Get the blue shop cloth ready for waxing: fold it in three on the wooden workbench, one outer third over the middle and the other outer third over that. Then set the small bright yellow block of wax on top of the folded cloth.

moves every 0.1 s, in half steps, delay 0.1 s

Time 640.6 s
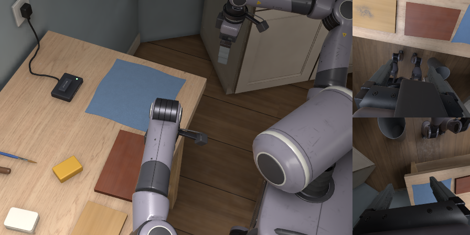C552 R555751506499600500466500406094e626705498 L508760409500600500535500594094e502714337

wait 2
R503502501500504500500
R507504506498512501500
R511506508498518501500
R514510511497524499500
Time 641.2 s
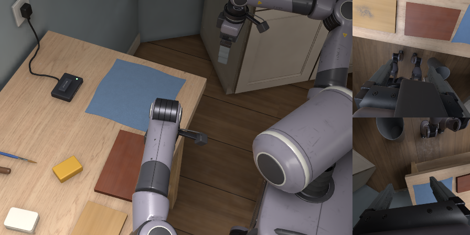C552 R556751506499600500460499408094e627706498 L508760409500600500535500594094e502714337

R518514511496532500500
R522516514494538501500
R522520514493544499500
R522526514493548499500
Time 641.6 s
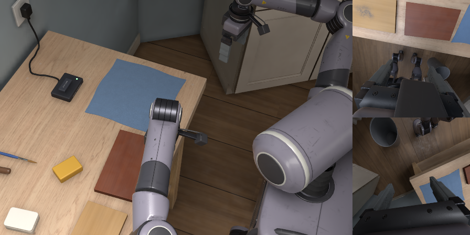C552 R559754509498600497442496419094e630710499 L508760409500600500535500594094e502714337

R523530511490552498500e520540510
R521534508489556496500e518544511
R518538505489558494500e514546511
R513542499488560493500e512552512
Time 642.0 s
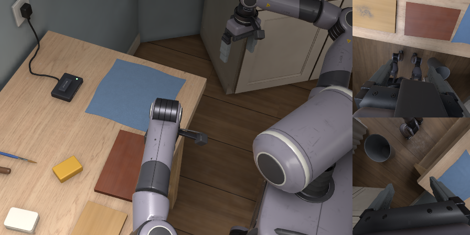C552 R564760511497599490415492448094e635718501 L508760409500600500535500594094e502714337

R508546494487562491500e506554513
R499548489484560490500e497552512
R488548484483560488500e491556513
R476550478483560488500e482566517
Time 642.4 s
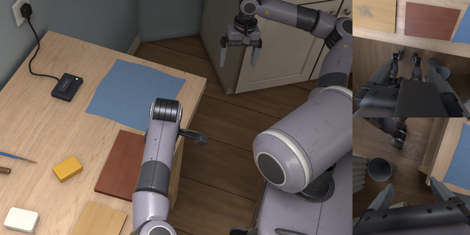C552 R565771510496598479400496497094e636729504 L508760409500600500535500594094e502714337

R465550472485558487500
R450546464486554484500e457564516
R443538458487550482500e444556513 Le500496500
R436530453492548482500e434544511
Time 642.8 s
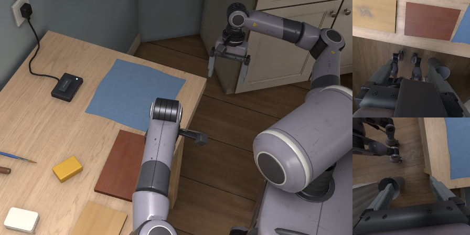C552 R556782503496595469408508538094e630743507 L508759409500600500535500594094e502714337

R430522449497542484500e431532508
R426514446500538485500e425524504
R427506448504534485500e421508501
R429502447507528486500e420498498
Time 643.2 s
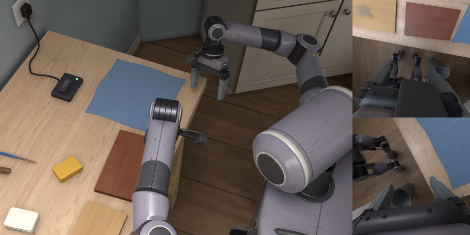C552 R541786492498595468426521564094e614751509 L508759409500600500535500594094e502714337

R430496449510526489500e420492493
R436492453514524491500e422484490
R443488458517522494500e435476488
R449484462518522496500e436468486
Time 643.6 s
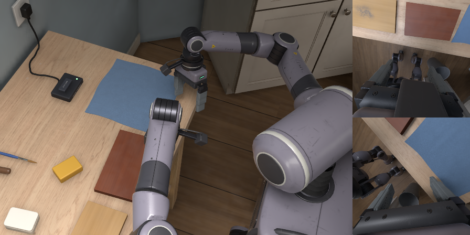C552 R526785481501597476441520578094e596749508 L508760409500600500535500594094e502714337

R454484468518520496500e442464485
R461484474519518498500e450468483
R467482478518518500500e459470484 Le500496500
R475484483516516501500e466472485
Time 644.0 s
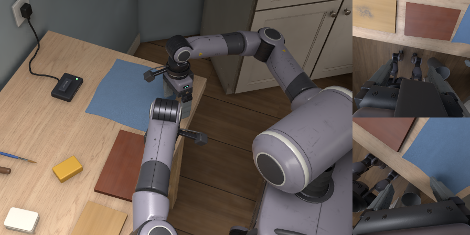C552 R517781475501599490454510588094e584742504 L508759409500600500535500594094e502714337

R477486489513512500500e471474485
R482488491510508502500e479476488
R488492493507506501500
R494494496504504500500
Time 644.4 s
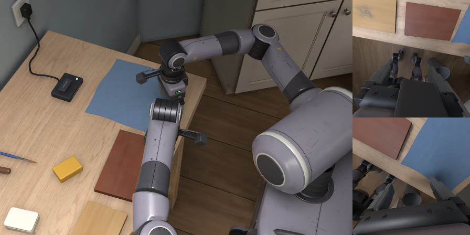C552 R512778472500600499462501592094e578736501 L508760409500600500535500594094e502714337

hold
hold
hold
R495512494499500503460
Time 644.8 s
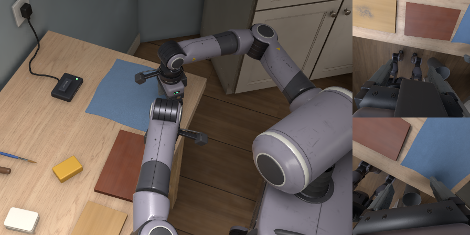C552 R512778472501600500463500593094e576735501 L508759409500600500535500594094e502714337

R487528486499500503460
R480544476500500500460
R476558472500500500460
R477564475500500500475
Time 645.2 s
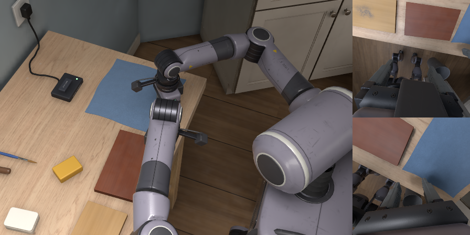C552 R509785468500600500463500593054e574738500 L508760409500600500535500594094e502714337

R485564483
R490550487
R494534492
R496518497
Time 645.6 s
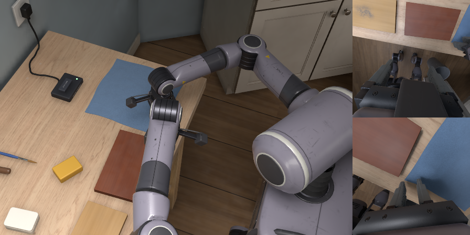C552 R505797465500600500463500593030e570743497 L508760409500600500535500594094e502714337

R500506500
hold
hold
hold
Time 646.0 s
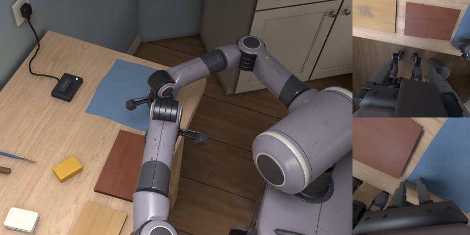C552 R505799464500600500463500593030e570744497 L508760409500600500535500594094e502714337

R498502501
R496504502
R495506503
R496506502
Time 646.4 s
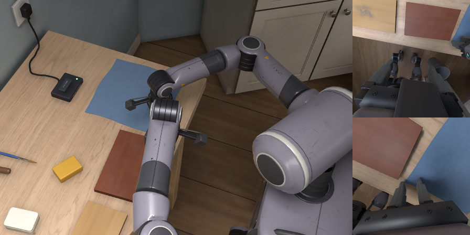C552 R505799465500600500463500593030e569744497 L508760409500600500535500594094e502714337

R498508501
R500510500
R500512500
R500512500
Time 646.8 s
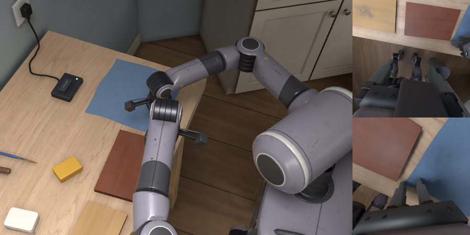C552 R504801465500600500463500593030e569745497 L508760409500600500535500594094e502714337

R500512500
R499512498
R499512498
R500500500
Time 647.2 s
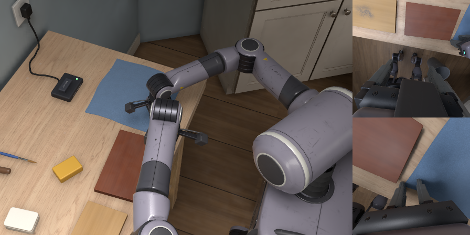C552 R504803465499600500463500593030e569746497 L508759409500600500535500594094e502714337

hold
hold
hold
hold
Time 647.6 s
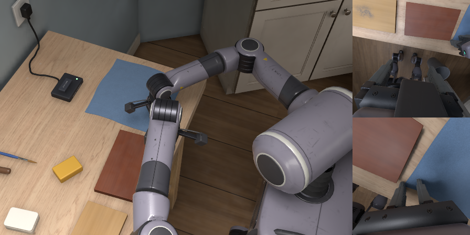C552 R504803465500600500463500593030e569746497 L508760409500600500535500594094e502714337

hold
R500502500
R500504500
hold
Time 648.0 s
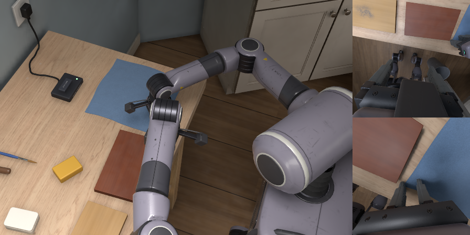C552 R504803465500600500463500593030e569746497 L508760409500600500535500594094e502714337

hold
R500504500500500500490
R500506500500500500490
R500506500500500500490
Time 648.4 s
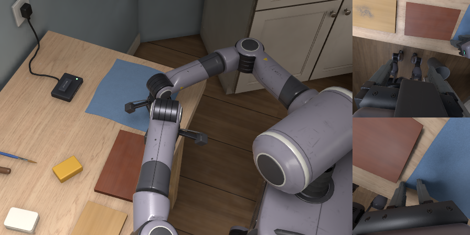C552 R504803465499600500463500593030e569746497 L508759409500600500535500594094e502714337

hold
R500508500500500500490
R500508500499498498490
R500508500499500498490
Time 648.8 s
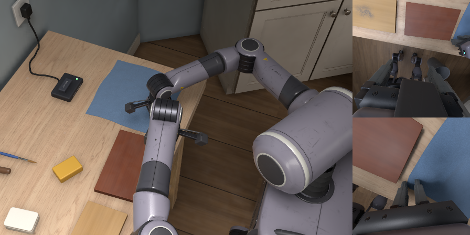C552 R504803465499600500463500593020e569746497 L508759409500600500535500594094e502714337

R500506500500500500495
R502508499500500500495
R500508500500500500495
R500506500
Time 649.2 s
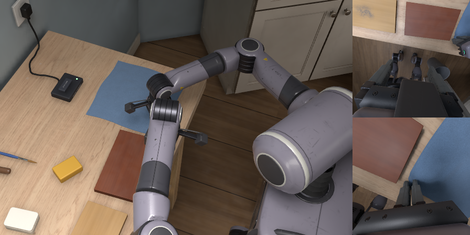C552 R504803465499600500463500593008e569746497 L508759409500600500535500594094e502714337

hold
hold
R502508499
hold
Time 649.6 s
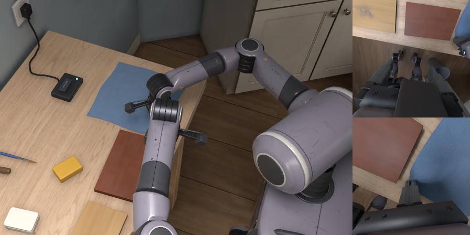C552 R504803465499600500463500593002e569746497 L508759409500600500535500594094e502714337

hold
hold
R500506500
hold
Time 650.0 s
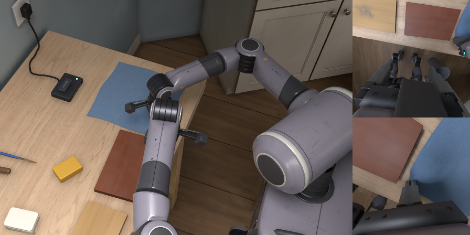C552 R504803465499600500463500593002e569746497 L508759409500600500535500594094e502714337

hold
R502508499
hold
hold
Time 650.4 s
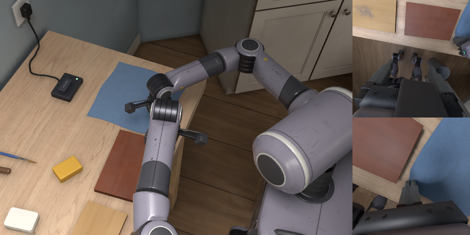C552 R504803465499600500463500593002e569746497 L508759409500600500535500594094e502714337

hold
R500506500
hold
hold
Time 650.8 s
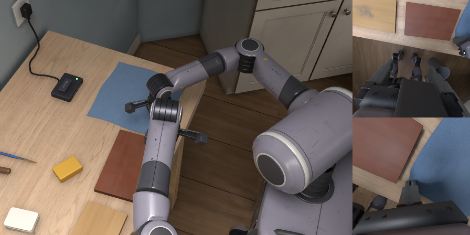C552 R504803465499600500463500593002e569746497 L508759409500600500535500594094e502714337

R502508499
hold
hold
hold
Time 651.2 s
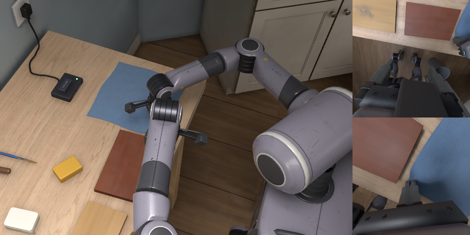C552 R504803465499600500463499593002e569746497 L508759409500600500535500594094e502714337

R500506500
hold
R500508500
hold
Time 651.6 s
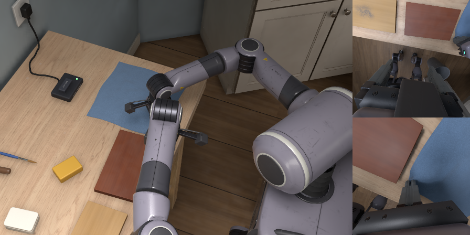C552 R504803465499600500463500593002e569746497 L508759409500600500535500594094e502714337

hold
hold
hold
R502506499
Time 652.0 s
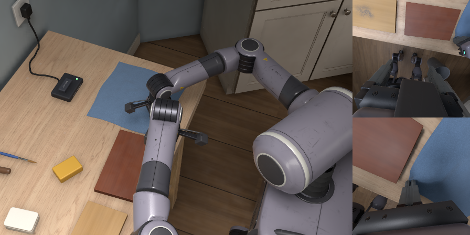C552 R504803465499600500463500593002e569746497 L508759409500600500535500594094e502714337

hold
hold
R500508500
hold
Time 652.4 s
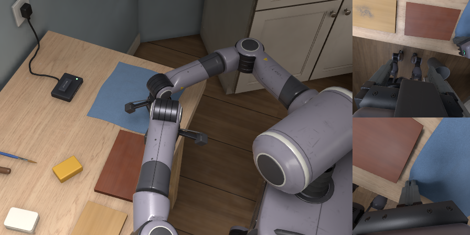C552 R504803465499600500463500593002e569746497 L508759409500600500535500594094e502714337

hold
hold
R500506500
hold
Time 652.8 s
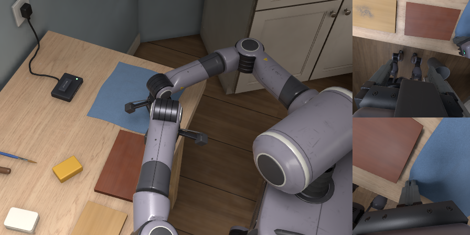C552 R504803465499600500463500593002e569746497 L508759409500600500535500594094e502714337

hold
hold
R500508500
hold
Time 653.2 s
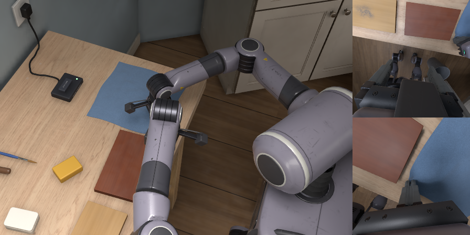C552 R504803465499600500463500593002e569746497 L508759409500600500535500594094e502714337

hold
R500494509499502498500
R498478519499508498500
R492458535500514500500
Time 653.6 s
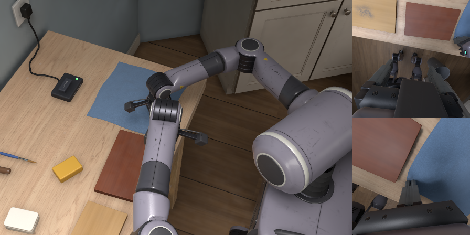C552 R504802466500600500464500593002e569746497 L508760409500600500535500594094e502714337

R489446547500518500500
R478452566500524500500
R470470578500530500500
R477480588500532500500
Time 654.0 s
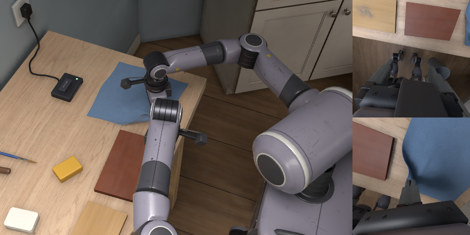C552 R501792478500600499480501598002e570742497 L508759409500600500535500594094e502714337

R491484595502532499500
R508488593502532499500
R522490589500532500500
R534492583501530502500
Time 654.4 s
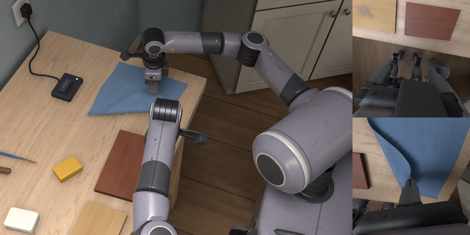C552 R499789495501600499501501600002e571740498 L508759409500600500535500594094e502714337

R546500565503528501500
R550520512502526499500
R549540464500526500500
R539550442500524500500
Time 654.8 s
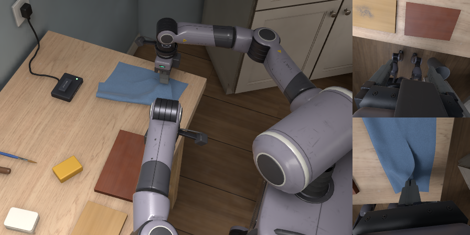C552 R510791506500600500525500597002e580741503 L508759409500600500535500594094e502714337

R527548445500522500500
R516538459499516498500
R511526473499510498500
R504514485
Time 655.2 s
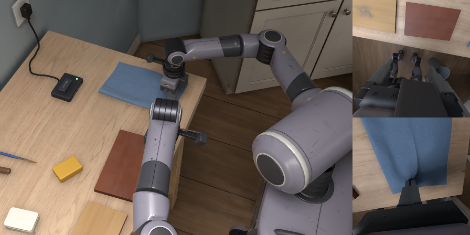C552 R515800496500600500538500592002e586745505 L508760409500600500535500594094e502714337

R502504495
hold
hold
R500500500500500500528
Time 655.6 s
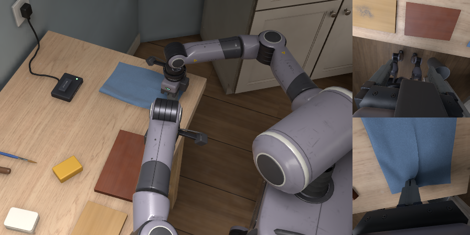C552 R516801495500600500539500592002e587746505 L508760409500600500535500594094e502714337

hold
hold
hold
hold
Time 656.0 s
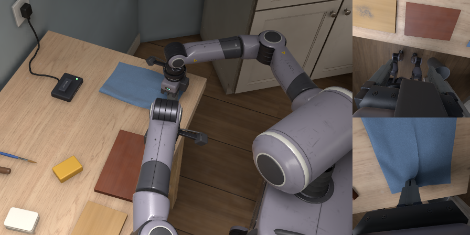C552 R516801495500600500539500592014e587746505 L508760409500600500535500594094e502714337

hold
hold
hold
R501500502
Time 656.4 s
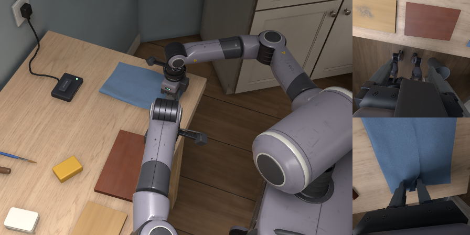C552 R516801495500600500539500592030e587746505 L508760409500600500535500594094e502714337

R506498517
R512494536
R515480546501502502500
R515470546501506502500
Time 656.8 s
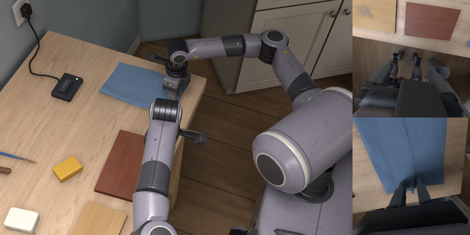C552 R517800500500600500539500592030e588745506 L508760409500600500535500594094e502714337

R513478533500518500500
R512492521500530500500e511492504
R509500515500536500500e508494503
R509502515500538500500e508496503
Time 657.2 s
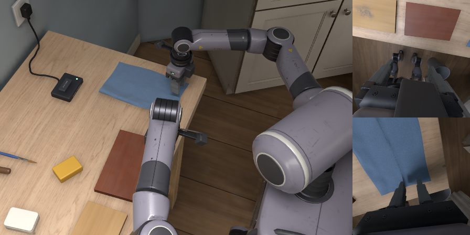C552 R520796506499600500554500584030e592744507 L508759409500600500535500594094e502714337

R509504515500538500500
R509504514500538500500
R509504514500538500500
R509504515500538500500
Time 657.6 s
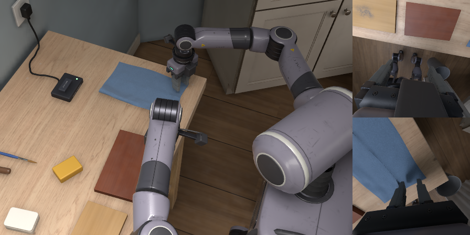C552 R522797509500600500576501565030e594743508 L508760409500600500535500594094e502714337

R509504515500538500500
R509502514502536499500
R508502512502530499500
R506502508500522500500
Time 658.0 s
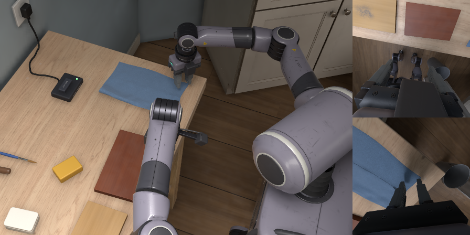C552 R524797512500600500589500545030e596744508 L508759409500600500535500594094e502714337

R502500504500512500500
hold
hold
R500500500
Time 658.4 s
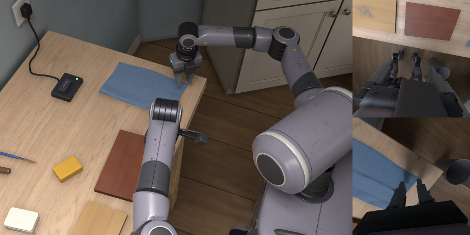C552 R525797513500600500594500535030e597744508 L508760409500600500535500594094e502714337

hold
R502504504
R503506505
R503506507
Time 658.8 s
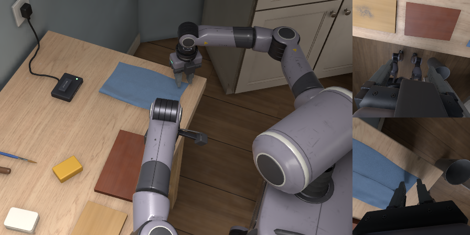C552 R525798514500600500594500535030e597744508 L508760409500600500535500594094e502714337

R502506508
R501508506
R501510502
R500512500
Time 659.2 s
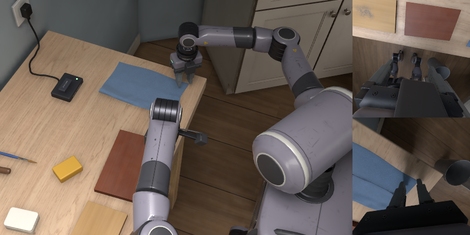C552 R525799515500600500594500535030e597744508 L508760409500600500535500594094e502714337

R500512500
R500512500
R499512498
R499512498
